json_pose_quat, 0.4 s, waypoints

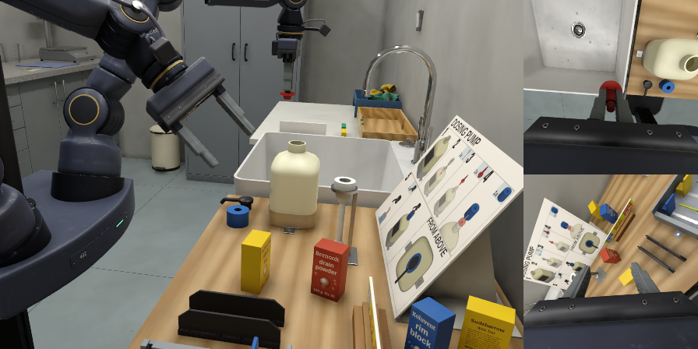R 466 -113 279, 70 -3 -71, -57 -61 -54, 66. L 490 433 293, 0 1 -100, 0 -100 -1, 14. Base. Camera 618 -718 454, -15 93 -34, 98 17 3
{"right": {"position": [0.466, -0.113, 0.279], "rotation": [0.156, -0.828, 0.413, -0.346], "gripper": 0.066}, "left": {"position": [0.490, 0.433, 0.293], "rotation": [0.003, -1.000, 0.001, 0.000], "gripper": 0.014}, "base": [0.000, 0.000, 0.000]}

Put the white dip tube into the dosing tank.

{"right": {"position": [0.505, -0.018, 0.264], "rotation": [0.083, -0.885, 0.213, -0.406]}, "left": {"position": [0.490, 0.434, 0.293], "gripper": 0.000}}
